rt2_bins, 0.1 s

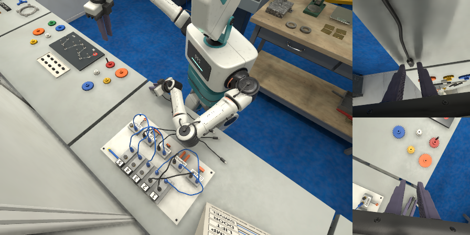R 477 -302 1221, 9 -9 -99, -76 -65 -1, 27. L 327 -193 876, 25 -72 -65, 94 33 0, 27. Base. Camera 527 524 1767, -23 -44 -87, -89 45 0

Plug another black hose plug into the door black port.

0 128 128 128 128 128 128 201 128 128 125 128 128 128 200 128 128 128
